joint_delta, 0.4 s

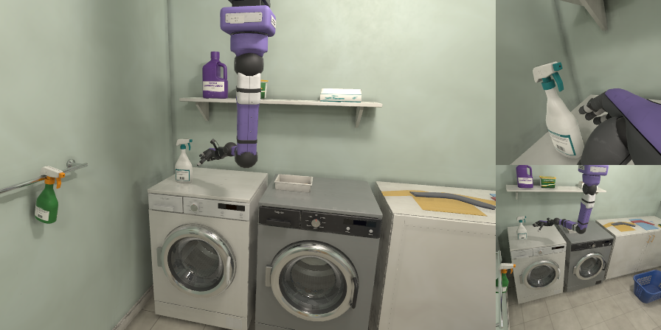R joints -19 1 91 -42 -23 61, 390 367 167, -14 81 -58, 95 27 16, 93, tips 15 -10 122, 22 103 119, 4 105 123, -13 105 120, -28 101 99. Torso joints 543. Base. Camera -1212 -294 563, 94 23 -24, 24 -97 2

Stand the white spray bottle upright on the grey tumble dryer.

R480587373600528590500t500500500i500500500m500501500r500501499l500500500 B500500500
